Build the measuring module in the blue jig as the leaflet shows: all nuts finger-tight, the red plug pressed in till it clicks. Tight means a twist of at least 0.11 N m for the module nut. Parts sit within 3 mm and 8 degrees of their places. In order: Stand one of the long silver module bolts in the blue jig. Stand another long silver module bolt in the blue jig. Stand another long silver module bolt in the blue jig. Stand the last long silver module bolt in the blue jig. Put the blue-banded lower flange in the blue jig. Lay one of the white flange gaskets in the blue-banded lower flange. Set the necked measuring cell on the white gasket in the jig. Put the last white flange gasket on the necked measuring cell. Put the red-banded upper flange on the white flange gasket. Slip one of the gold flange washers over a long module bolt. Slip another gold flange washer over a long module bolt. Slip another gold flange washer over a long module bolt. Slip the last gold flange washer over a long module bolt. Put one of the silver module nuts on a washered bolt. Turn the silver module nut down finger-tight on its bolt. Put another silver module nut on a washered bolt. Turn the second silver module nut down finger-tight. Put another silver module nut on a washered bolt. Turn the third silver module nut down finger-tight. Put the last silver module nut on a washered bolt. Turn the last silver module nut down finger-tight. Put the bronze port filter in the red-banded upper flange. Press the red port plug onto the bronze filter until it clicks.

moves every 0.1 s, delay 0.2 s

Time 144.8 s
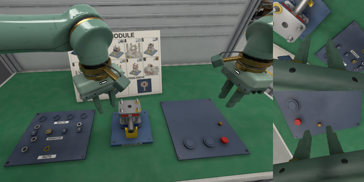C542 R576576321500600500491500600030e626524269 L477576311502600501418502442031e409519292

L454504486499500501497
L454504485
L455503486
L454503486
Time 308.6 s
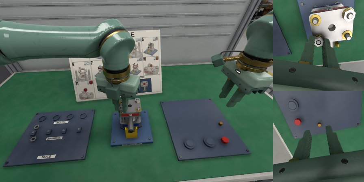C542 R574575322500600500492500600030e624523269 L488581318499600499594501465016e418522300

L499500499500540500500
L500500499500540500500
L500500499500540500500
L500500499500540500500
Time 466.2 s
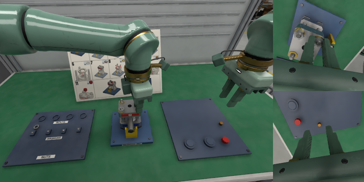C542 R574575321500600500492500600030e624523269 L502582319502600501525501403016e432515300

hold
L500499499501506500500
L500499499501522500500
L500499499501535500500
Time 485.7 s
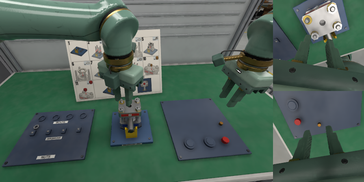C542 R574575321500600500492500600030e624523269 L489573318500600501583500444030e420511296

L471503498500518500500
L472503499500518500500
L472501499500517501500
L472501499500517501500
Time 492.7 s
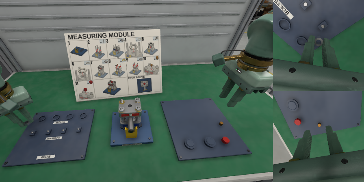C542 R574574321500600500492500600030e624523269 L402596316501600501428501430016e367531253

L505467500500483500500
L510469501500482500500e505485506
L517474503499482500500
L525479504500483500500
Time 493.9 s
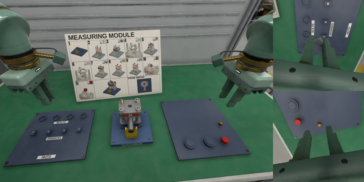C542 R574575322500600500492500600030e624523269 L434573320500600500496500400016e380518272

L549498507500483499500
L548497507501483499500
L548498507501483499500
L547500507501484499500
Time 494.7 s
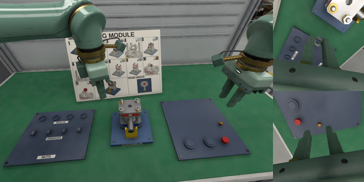C542 R574575322500600500492500600030e624523269 L474572325499600500544501410016e409515294

L517506502501494499500
L511511501501496500500
L506512500500498500500
L502510499
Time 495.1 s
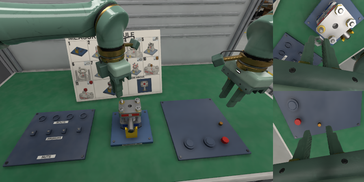C542 R574575322500600500492500600030e624523269 L486573327500600501556501417016e419516298

L500506499
hold
hold
hold
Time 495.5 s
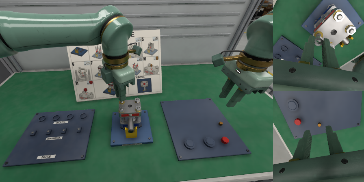C542 R574575322500600500492500600030e624523269 L487577327500600501557501418016e420519299

L500500500
L500501500
L501501500
L501501500
L500501500
L500502500
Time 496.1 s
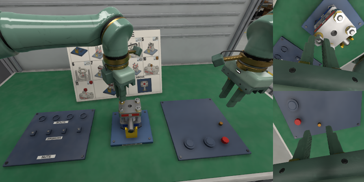C542 R574575322500600500492500600030e624523269 L487578327500600501557501418016e420519300

L500502500
hold
L500501499
L500502499
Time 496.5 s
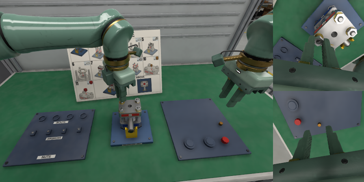C542 R574575322500600500492500600030e624523269 L488579327500600501557501418016e421520300

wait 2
L500500500
L500501500
hold
L499502500
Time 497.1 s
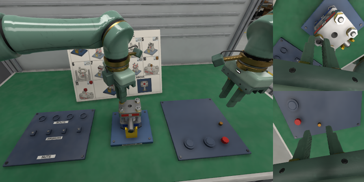C542 R574575322500600500492500600030e624523269 L488579327500600501557501418016e421520300

hold
L500502500
L500501500
hold
L500500500
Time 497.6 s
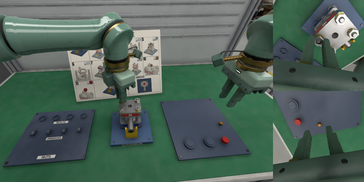C542 R574575322500600500492500600030e624523269 L487580327500600501557501418016e421521300

hold
hold
L500500500500500500514
L500500500500500500508
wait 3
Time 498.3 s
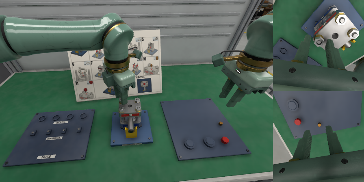C542 R574575322500600500492500600030e624523269 L487581328500600500557501418029e421521300

hold
L500500500
L501502500
hold
hold
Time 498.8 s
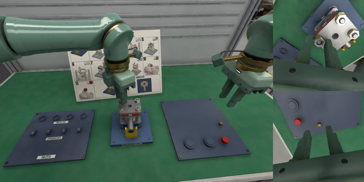C542 R574575322500600500492500600030e624523269 L487581328500600501557501418024e421521300

hold
L500499499500500500495
hold
hold
L500500500500500500495
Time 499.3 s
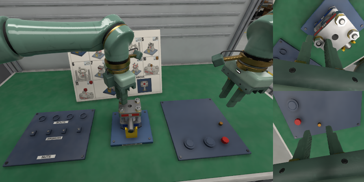C542 R574575322500600500492500600030e624523269 L488581328500600501557501418023e421521300

hold
L500500499500500500495
hold
L500500500500500500495
L500500500500500500504
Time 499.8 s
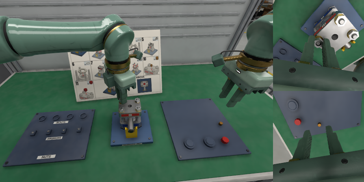C542 R574575322500600500492500600030e624523269 L488581328500600500557501418016e421521300

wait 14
L499500499500503500500
L499500499500509500500
L500500500500514500500
L500500500500516500500
L500500500500516500500
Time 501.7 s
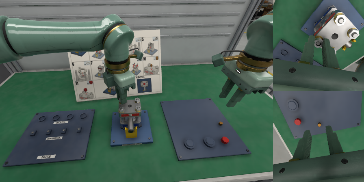C542 R574575322500600500492500600030e624523269 L488581328500600501552501415016e421521300

L500500499500515500500
L500500500500515500500
L500500500500516500500
L500499500500516500500
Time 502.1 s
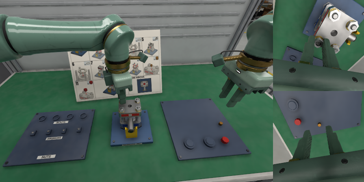C542 R574575322500600500492500600030e624523269 L488581328500600500531500405016e421520300

L499499499501515500500
L499499500501515500500
L500499500500515500500
L500499500500515500500
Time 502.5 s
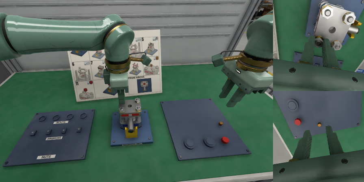C542 R574575322500600500492500600030e624523269 L488581328500600501508501400016e421519300

L500499500500516500500
L499499500500516500500
L500499499501515500500
L500499499501515500500
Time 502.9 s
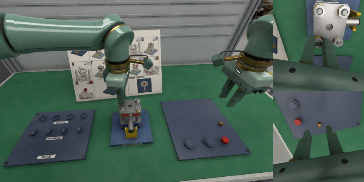C542 R574575322500600500492500600030e624523269 L487581328500600500484500401016e421519300

L500499499500515500500
L500499500500512500500
L500499500500506500500
hold
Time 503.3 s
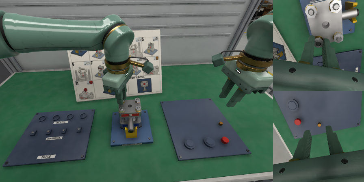C542 R574575322500600500492500600030e624523269 L487581327501600501462501407016e421518299

hold
L500499499500502500500
L499499499500513500500
L499499499500524500500
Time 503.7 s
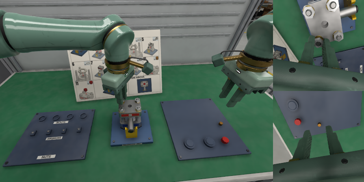C542 R574575322500600500492500600030e624523269 L487581328501600500457500410016e422518299

L499499499500530500500
L500499499500531500500
L500499500500531500500
L499499500500531500500
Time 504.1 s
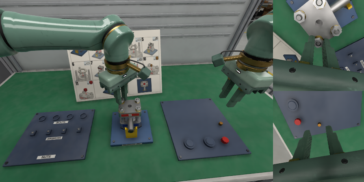C542 R574575322500600500492500600030e624523269 L487581328501600500428501430016e421517299

L499499500500531500500
L499499499500531500500
L500499499500531500500
L500499500500531500500
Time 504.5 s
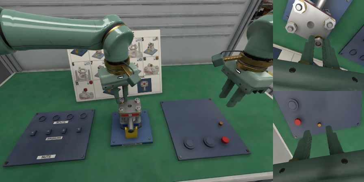C542 R574575322500600500492500600030e624523269 L487581328501600500405501470016e422516299

L499499500500531500500
L499499500500529500500
L499499500501518500500
hold
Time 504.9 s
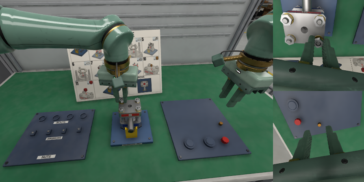C542 R574575322500600500492500600030e624523269 L487581328501600499401501516016e422515299

hold
L500500500500500500515
L500500499500500500510
hold
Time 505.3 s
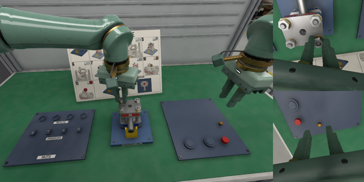C542 R574575322500600500492500600030e624523269 L487581328501600499404501526016e422515298

L500499499
hold
hold
hold
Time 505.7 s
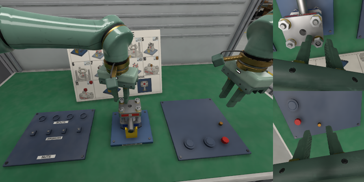C542 R574575322500600500492500600030e624523269 L487581328501600499404501526026e422515298

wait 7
L500500500500493500500
L500500500500481500500
L500499500500472500500
L499499500500469500500
L499499500500469500500
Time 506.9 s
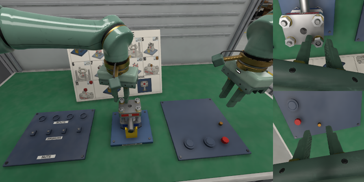C542 R574575322500600500492500600030e624523269 L487581328501600499401501514026e422515299

L500499500500469500500
L500500500501469500500
L500500500501469500500
L500499499500469500500
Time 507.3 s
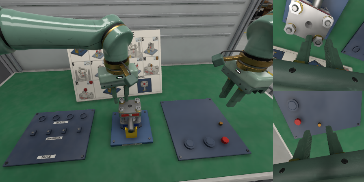C542 R574575322500600500492500600030e624523269 L487581328501600500405501468026e421516299

L500499499500469500500
L500500500500469500500
L500500500500470500500
L500499500500470500500
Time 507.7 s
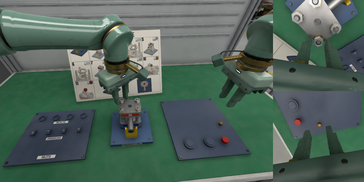C542 R574575322500600500492500600030e624523269 L487581328501600501430501428026e421516299

L500499499500469500500
L500500499500469500500
L500500499500469500500
L500500499500469500500
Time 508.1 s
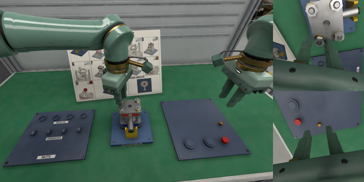C542 R574575322500600500492500600030e624523269 L487581328500600501469501405026e421518299

L500499499500469500500
L500499499500469500500
L500499500501469500500
L500500500501469500500
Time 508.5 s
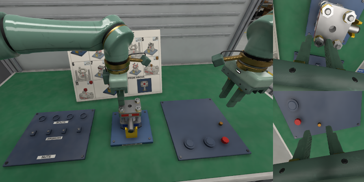C542 R574575322500600500492500600030e624523269 L487581327500600501515501401026e421519300

L500500499500469500500
L500500499500469500500
L499499500500470500500
L499499499500469500500
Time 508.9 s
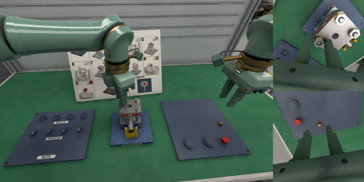C542 R574575322500600500492500600030e624523269 L487581328499600501558501419026e421520300

L500500499500469500500
L501500499500469500500
L501499500500476500500
L500499500500489500500
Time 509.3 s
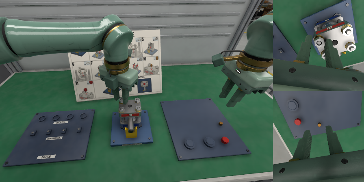C542 R574575322500600500492500600030e624523269 L487581328499600500589501454026e420522300

hold
hold
L500500499
hold
hold
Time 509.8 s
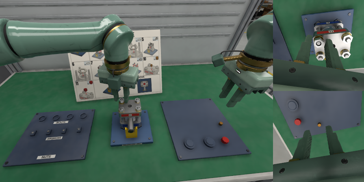C542 R574575322500600500492500600030e624523269 L488581328499600500596501473026e420522301

hold
L500499499500500500495
hold
L500499499500500500495
hold
L499500500500500500495
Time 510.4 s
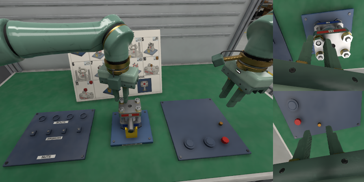C542 R574575322500600500492500600030e624523269 L488581328499600500596501473017e420522301

hold
L500500499500500500495
L500500499500500500504
hold
hold
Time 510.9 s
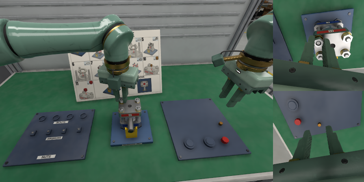C542 R574575322500600500492500600030e624523269 L488581328499600500596501473016e420523301

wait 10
L500500500500509500500
L500500500500524500500
L499500500500536500500
L499499499500540500500
L499499499500540500500
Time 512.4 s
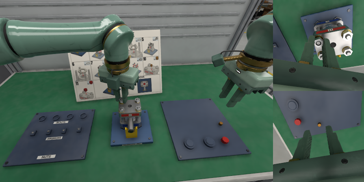C542 R574575322500600500492500600030e624523269 L488581328499600500591501458016e421522300

L499499500500540500500
L500499500500540500500
L500499500501539500500
L499499500501539500500
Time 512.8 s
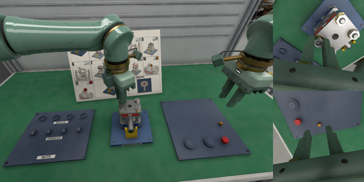C542 R574575322500600500492500600030e624523269 L487581327500600500551500414016e421520300

L499499500500540500500
L500499499500540500500
L500499499501540500500
L500499499500540500500
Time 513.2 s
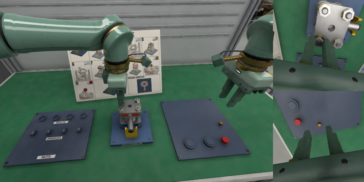C542 R574575322500600500492500600030e624523269 L487581328500600501494501400016e421518299

L500499500500540500500
L500499500500540500500
L500499500500540500500
L500499500500540500500
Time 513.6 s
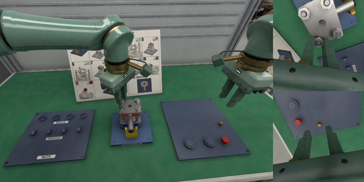C542 R574575322500600500492500600030e624523269 L487581328501600501439501421016e421516299

L500499499500540500500
L500499499500540500500
L500499499500540500500
L500499499500540500500
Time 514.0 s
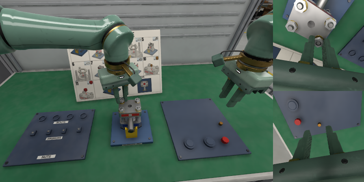C542 R574575322500600500492500600030e624523269 L487581328501600500405501469016e422515299

L500499499500531500500
L500499500500515500500
hold
hold
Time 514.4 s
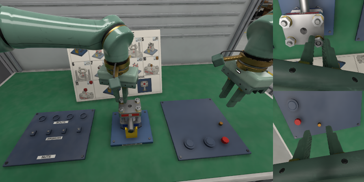C542 R574575322500600500492500600030e624523269 L487581328501600500403501523016e422514298

L500499499500500500515
L500499499500500500510
hold
L500500500
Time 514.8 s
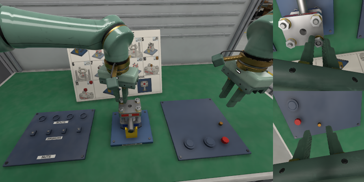C542 R574575322500600500492500600030e624523269 L487581328501600499404501527027e422514298

hold
hold
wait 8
L500499499500493500500
L500499499500481500500
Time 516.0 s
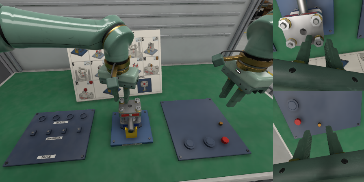C542 R574575322500600500492500600030e624523269 L487581328501600499404501526026e422514298

L499500499500472500500
L499500500500469500500
L500500500500469500500
L500499499500469500500
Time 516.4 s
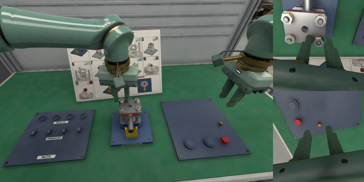C542 R574575322500600500492500600030e624523269 L487581328501600499400501502026e422514298

L500499499500469500500
L500499500500469500500
L500500500501469500500
L500500499501469500500
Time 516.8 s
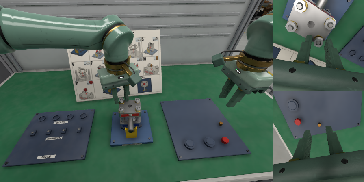C542 R574575322500600500492500600030e624523269 L487581328501600500410501457026e422515299

L500499499500469500500
L500499500500469500500
L500500500500469500500
L500500499500469500500
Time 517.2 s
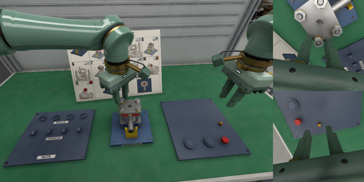C542 R574575322500600500492500600030e624523269 L487581328501600501439501421026e422516299

L499499499500470500500
L499499499500470500500
L500500499500469500500
L500500499500469500500
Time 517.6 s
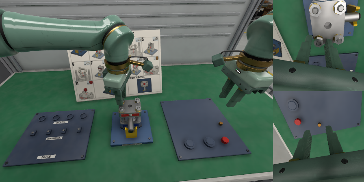C542 R574575322500600500492500600030e624523269 L487581328500600501480501402026e421517299

L500499500500469500500
L500499500500469500500
L500500500500469500500
L500500499500469500500
